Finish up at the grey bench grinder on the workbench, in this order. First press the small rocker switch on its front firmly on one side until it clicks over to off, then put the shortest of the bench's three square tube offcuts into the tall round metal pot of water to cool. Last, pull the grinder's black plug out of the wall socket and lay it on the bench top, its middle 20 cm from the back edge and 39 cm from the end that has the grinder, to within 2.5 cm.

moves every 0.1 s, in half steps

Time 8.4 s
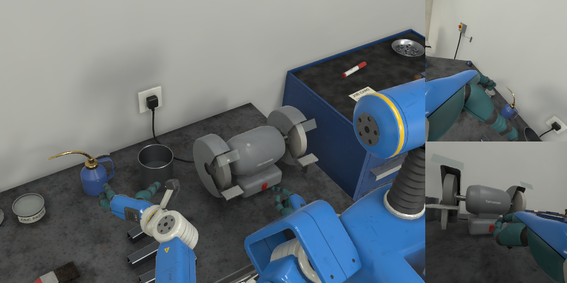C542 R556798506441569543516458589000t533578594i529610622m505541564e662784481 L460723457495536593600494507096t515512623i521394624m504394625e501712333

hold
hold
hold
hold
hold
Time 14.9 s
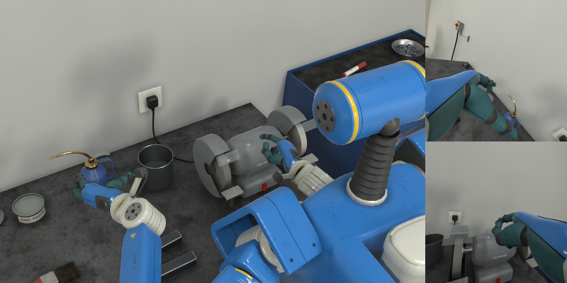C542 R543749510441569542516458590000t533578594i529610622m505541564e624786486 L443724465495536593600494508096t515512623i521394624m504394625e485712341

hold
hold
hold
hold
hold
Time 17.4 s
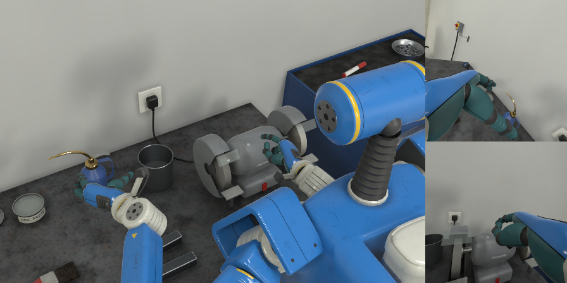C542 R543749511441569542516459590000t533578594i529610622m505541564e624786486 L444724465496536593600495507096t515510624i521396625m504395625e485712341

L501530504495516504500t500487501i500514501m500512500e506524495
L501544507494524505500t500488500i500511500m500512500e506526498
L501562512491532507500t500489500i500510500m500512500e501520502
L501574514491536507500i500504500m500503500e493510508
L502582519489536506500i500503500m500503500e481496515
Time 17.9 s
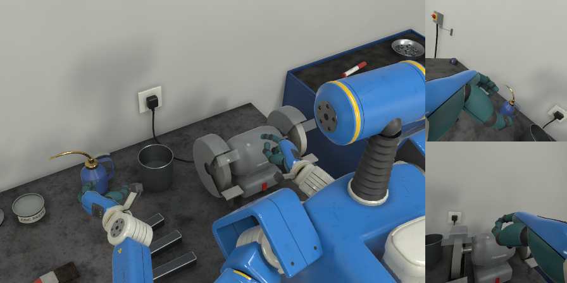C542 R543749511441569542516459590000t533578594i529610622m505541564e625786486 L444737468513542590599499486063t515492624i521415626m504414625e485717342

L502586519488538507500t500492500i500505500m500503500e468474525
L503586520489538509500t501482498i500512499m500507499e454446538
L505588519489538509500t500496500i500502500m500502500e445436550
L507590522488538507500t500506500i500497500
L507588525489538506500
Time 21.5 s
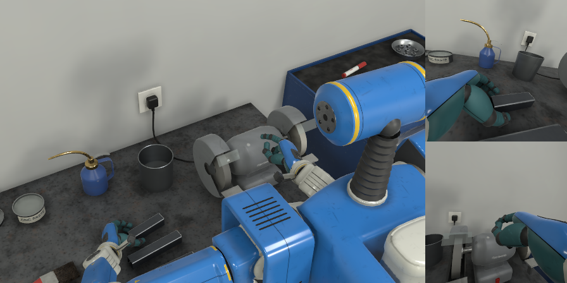C542 R543749511441569542516459590000t533578594i529610622m505541564e624786486 L453800483558562553567500426049t516485624i521421625m504421625e459723376

Lt500496500i500505500m500505500
Lt500496500i500505500m500505500
Li500505500m500505500
Lt500496500i500505500m500505500
Lt499496500i500505500m500505500
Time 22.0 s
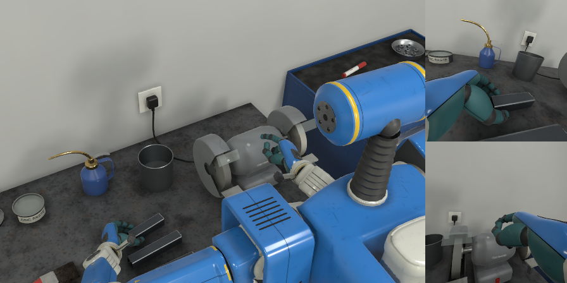C542 R543749511441569542516459590000t533578594i529610622m505541564e624786486 L453800483558562553567500426037t516480624i521429625m504428625e459723376

Li500505500m500505500
Lt500496500i500505500m500505500
Lt500496500i500505500m500505500
Lt500496500i500506500m500505500
Lt500499500i500501500m500501500
Lt501489498i500507498m500503499
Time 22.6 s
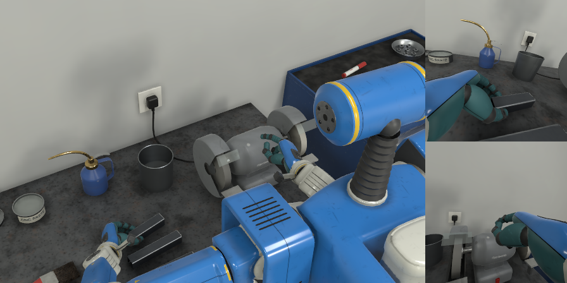C542 R543749511441569542516459590000t533578594i529610622m505541564e624786486 L453800483558562553567500426026t515476624i521435626m504434626e459723376

Lt502478494i499513495m500506497
Lt503471490i499518493m500509496
hold
L503486500500502503500t503471490i500519493m500510496
L503470500499504506500
L504442502500508513500
L506420505501512517500
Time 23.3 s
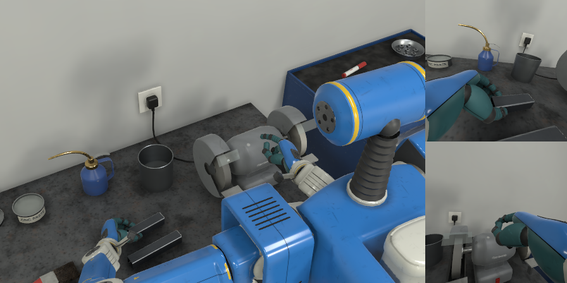C542 R543749511441569542516459590000t533578594i529610622m505541564e624786486 L453795484557564551565502424024t515474624i522436625m504435625e459718376

L509402515501518524500
L511394524500522530500
L513398533500524533500
L514412537497524532500
L513422543499526534500
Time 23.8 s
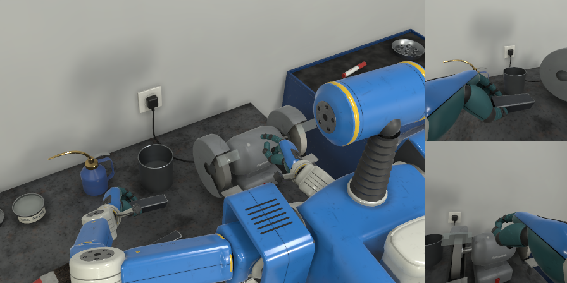C542 R543749511441569542516459590000t533578594i529610622m505541564e624786486 L454773490548577541549516414024t515474624i522436625m504435625e458697380

L512430544500524533500
L511438547500524533500
L514440550500524533500
L514446555501524534500
L514450555501524534500
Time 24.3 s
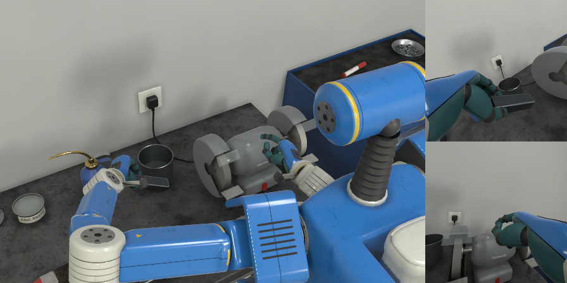C542 R543749511441569542516459590000t533578594i529610622m505541564e624786486 L456759501532589533524526406024t515474624i522436625m504435625e456693387

L514456555499524534500
L515460552499524534500e487500545
L516464551500524536500e488498547
L518468549500524536500e490496546
L517474548500524533500e491502550
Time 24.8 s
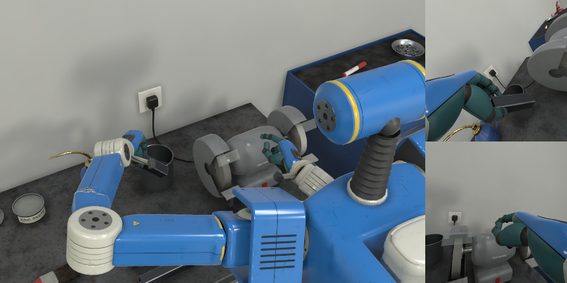C542 R543749511441569542516459590000t533578594i529610622m505541564e624786486 L458751514511596527496528404024t515475624i522436625m504435625e453693398

L514476547500524533500
L516480546501524534500
L514482545500524536500
L516486543499524534500
L516488543499522534500
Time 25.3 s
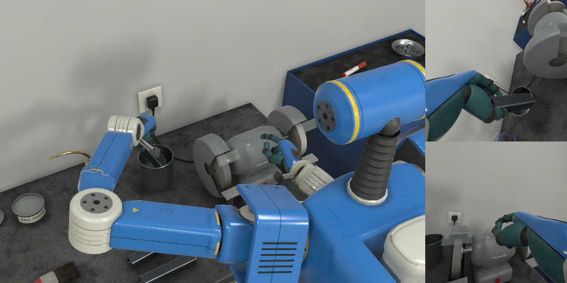C542 R543749511441569542516459590000t533578594i529610622m505541564e624786486 L460748526488596526469522407024t515475624i522436625m504435625e452694410

L516492543501524534500
L515494542501524534500
L515498542499524534500
L515498542499522534500
L513500536499522531500
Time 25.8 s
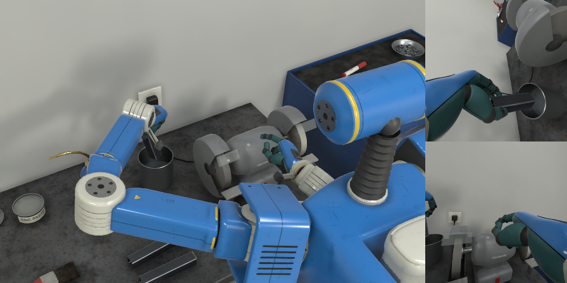C542 R543749511441569542516459590000t533578594i529610622m505541564e624786486 L462747537467590530447509416024t515475624i522436625m504435625e452696422

L510500530501518527500
L509500521500514520500
L509498511501508512500
L505496504
hold
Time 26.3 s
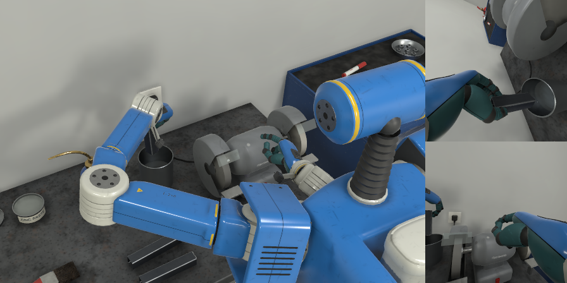C542 R543749511441569542516459590000t533578594i529610622m505541564e624786486 L463748542458584534438500422024t515475624i522436625m504435625e452697427

L504496499
hold
L504496499498500501500
hold
hold
hold
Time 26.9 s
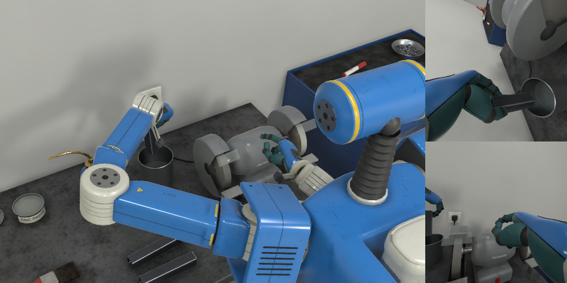C542 R543749511441569542516459590000t533578594i529610622m505541564e624786486 L463748542457584533438500422024t515475624i522436625m504435625e452697428

L504504499
L506518498
L507542499t504471490i497519493m501510497
L507564499
L504586499
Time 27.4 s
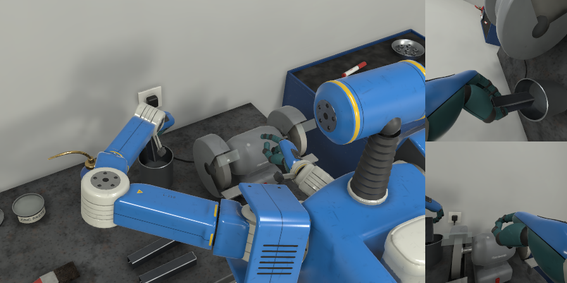C542 R543749511441569542516459590000t533578594i529610622m505541564e624786486 L463758542457584533438500422024t516475624i519436625m504436625e452700429

L503596498e501538514
L503592498
L504576499
L503558498
L503536498
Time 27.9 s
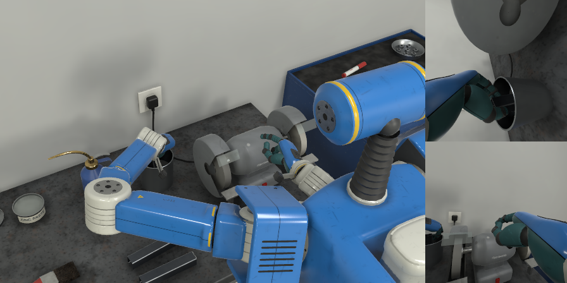C542 R543749511441569542516459590000t533578594i529610622m505541564e624786486 L463778542458584533438500422024t517475624i519436625m504436625e453710431

L503520498
L503510498t501471490i501519494
L504504499
L504502499500502500500
L502502499
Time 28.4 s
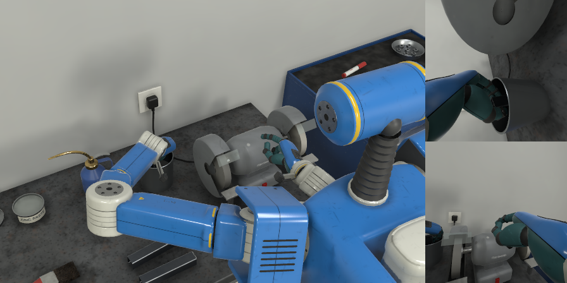C542 R544749510441569542516459590000t533578594i529610622m505541564e624786486 L464780542458584534437500422024t516475624i520436626m504436625e453712432

hold
hold
L502498499500500500500
hold
hold
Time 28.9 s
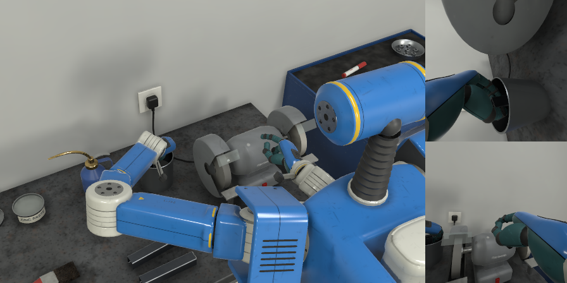C542 R543749511441569542516459590000t533578594i529610622m505541564e624786486 L464780542458584534437500422024t516474624i521436626m505436626e453712432

hold
Lt500482495i500512496m500506498
Lt500497500i500502500m500501500
Lt500502500i500498500m500498500
Lt500503500i500496500m500496500
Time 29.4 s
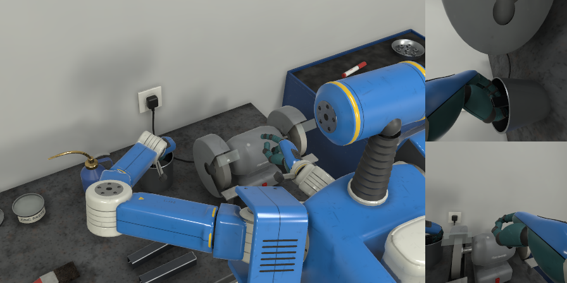C542 R543749511441569542516459590000t533578594i529610622m505541564e624786486 L464780542458584534437500422028t515477625i521434626m504434626e453712432

Lt500506499i500491499m500491499
Lt500509499i500488499m500489499
Lt500505500i500492500m500492500
Li500497500m500497500
L504492499t500499500
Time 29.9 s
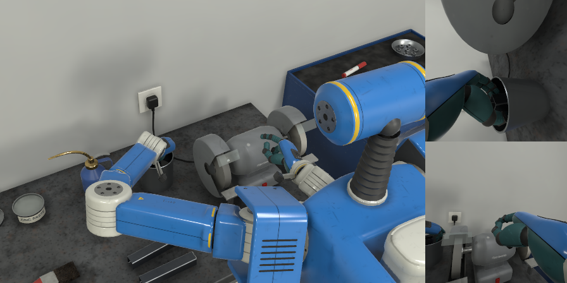C542 R543749511441569542516459590000t533578594i529610622m505541564e624786486 L464781542458584534437500422046t515484624i521423625m504423625e453712432

L502484499t500499500
L500466497501500502500
L500438497502502503500
L503414500508506507500
L505400509514514512500e499456488
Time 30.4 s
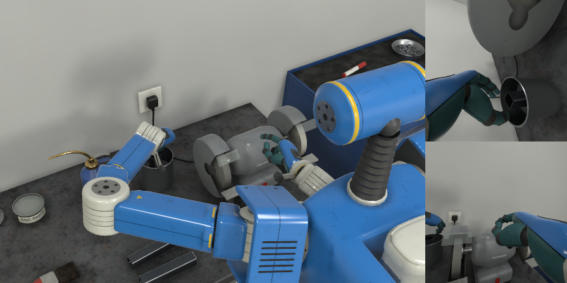C542 R543749511441569542516459590000t533578594i529610622m505541564e624786486 L463768543456581538435501424045t515483624i521423625m504423625e452708429

L506406528519518518500
L508436559523522520500
L510470588524524522500
L511494608526524523500
L510502611526524523500e527526583
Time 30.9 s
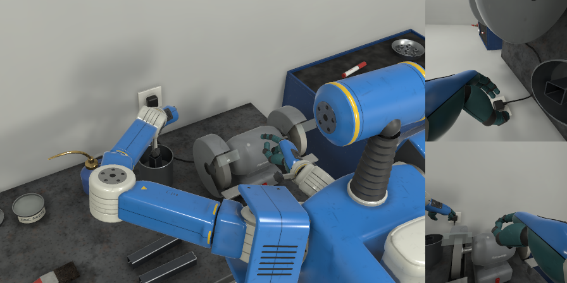C542 R543749511441569542516459590000t533578594i529610622m505541564e623786486 L465757562453564561421501438045t515483624i521423625m504424625e454706437

L510504601523522520500e532522584
L508500582521518517500e530522565
L507500555514512512500
L505500532511506507500
L503500513
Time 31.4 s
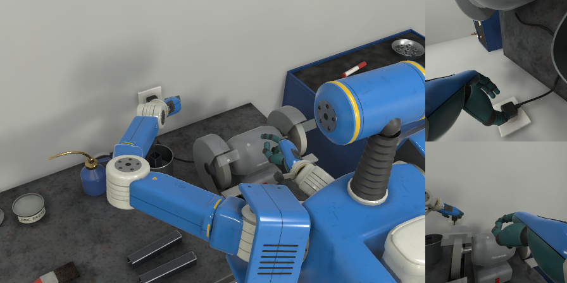C542 R543749511441569542516459590000t533578594i529610622m505541564e624786486 L466758578455550574415500448045t515483624i521423625m504424625e460712451

L502498503
hold
hold
hold
hold
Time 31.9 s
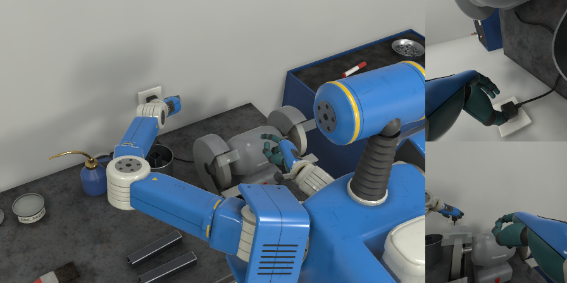C542 R543749511441569542516459590000t533578594i529610622m505541564e624786486 L465758579455550574415500448045t515483624i521423625m504424625e460713452

hold
L506496498
hold
L506496498
hold
hold
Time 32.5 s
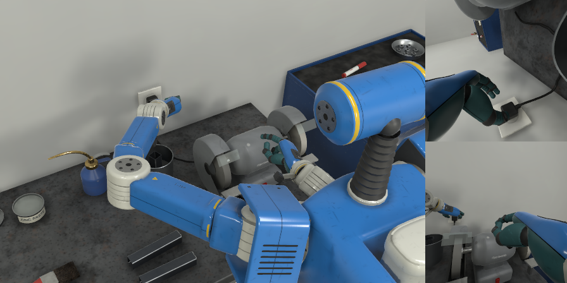C542 R543749511441569542516459590000t533578594i529610622m505541564e624786486 L466758579455550574415500448045t515483624i521423625m504424625e460713452

hold
Lt500505501i500494501m500508497
Lt500515502i498485502m500525482
Lt500521501i495477500m501529466
Lt500521498i495478497m502522456
Lt500515497m502510472
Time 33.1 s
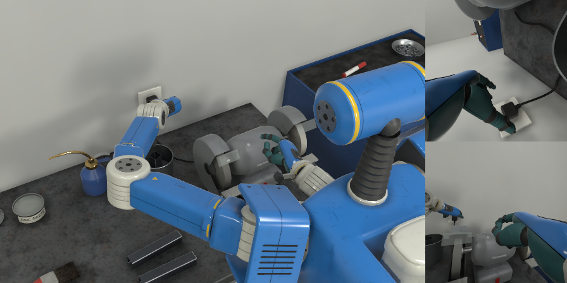C542 R543749511441569542516459590000t533578594i529610622m505541564e624786486 L466758579455550574415500448064t515506625i516398625m506455584e460713452

Lm501501486
Lm500501494
Lm500500496
Lt500501500
Lm500500499
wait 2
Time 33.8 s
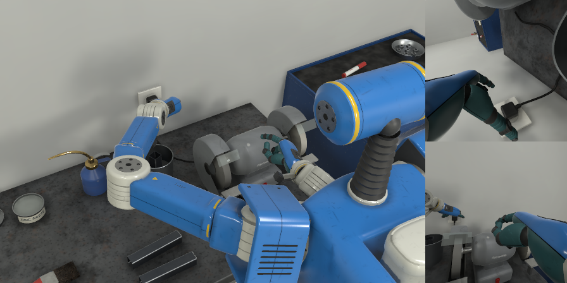C542 R543749511441569542516459590000t533578594i529610622m505541564e624786486 L466758579455550574415500448072t515512623i515395624m506456574e460713452

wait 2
Lt500497501i500502501
L501498504t500486502i500518502
L497502512t500487501
L491510525t500488500
L484514535t500492499i500502499
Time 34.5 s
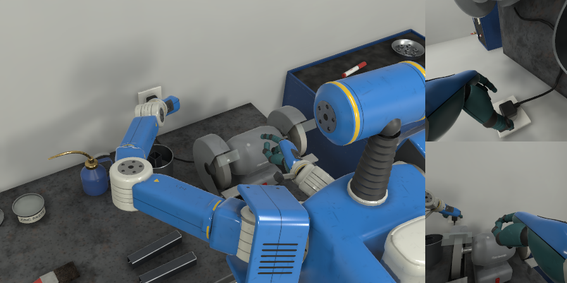C542 R543749510441569542516459590000t533578594i529610622m505541564e624786486 L464759582455550574415500448048t515497625i516413626m506456574e462716454

L481514540t500498500i500503500
L479512539t500488500i500513499m500500498
L485506529t500498500i500501500m500500499
L492500519m500500501
L499498508m500500501
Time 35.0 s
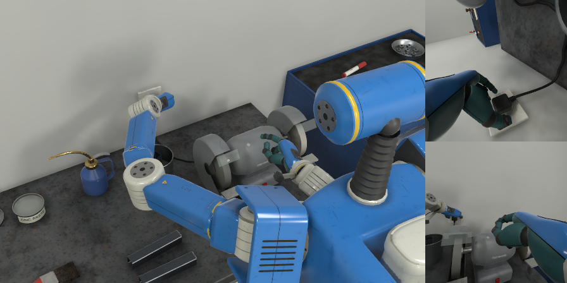C542 R543749511441569542516459590000t533578594i529610622m505541564e624786486 L460762590455550574415500448041t515492624i515415625m506457574e469725462

L501496502
L502496499
hold
L503496498500502500500
hold
hold
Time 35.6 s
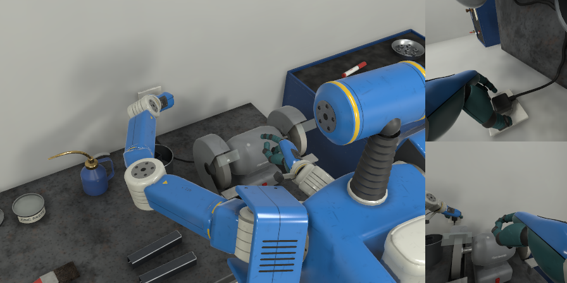C542 R543749511441569542516459590000t533578594i529610622m505541564e624786486 L459762590456550574414500449043t515493624i515414625m506456574e470726462

hold
Lt500494500i500505500
hold
Li500505500
Lt500496500i500505500
Lt500497500i500505500
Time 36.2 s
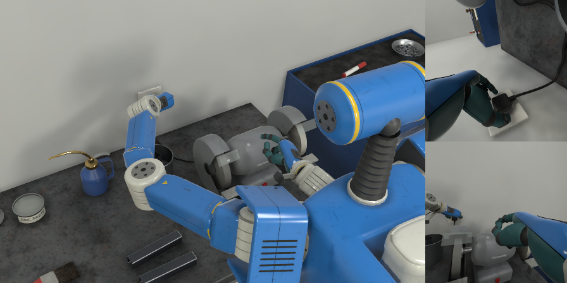C542 R543749511441569542516459590000t533578594i529610622m505541564e624786486 L459762590456550574414500449034t515487624i516420625m506456574e470726462

Lt500497500i500505500
Lt500497500i500505500
Lt500496500i500505500
Lt500496500i499505500
Lt500496500i499505500
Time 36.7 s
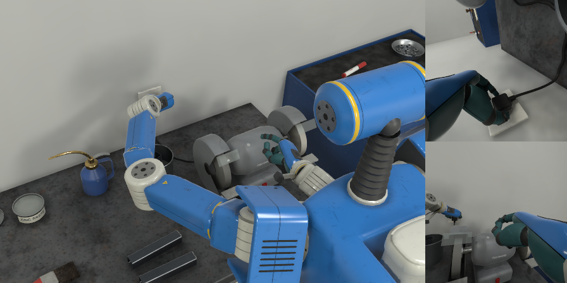C542 R543749511441569542516459590000t533578594i529610622m505541564e624786486 L459762590456550574414500449025t515482624i515428625m506456574e470726462

Lt500496500i500505500
Lt500496500i500505500
Lt500501500i500505500
Lt500495499i500505499
Lt501483496i502515495m500500497
Lt502472492i504524491
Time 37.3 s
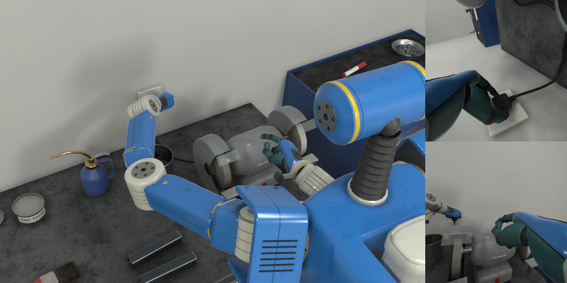C542 R543749511441569542516459590000t533578594i529610622m505541564e624786486 L459762590456550574414500449019t515479624i515433625m506456573e470726462

L505496496t503471491i505526490m500500497
L508496491t503471491i505527490m500500497
L514496482i503527490m500500497
L519498472498500501500m500500497
L528500458m500500497
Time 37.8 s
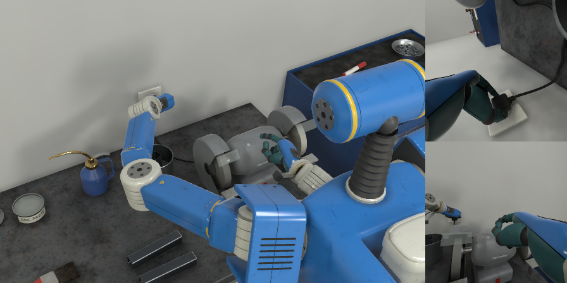C542 R543750512441569542516459590000t533578594i529610622m505541564e624786486 L460762589455550574415500448018t514478624i515433625m506456568e468725460

L537492446
L537492441t504472491m500500497
L527490456
L516498478
Lt502472491m500499498
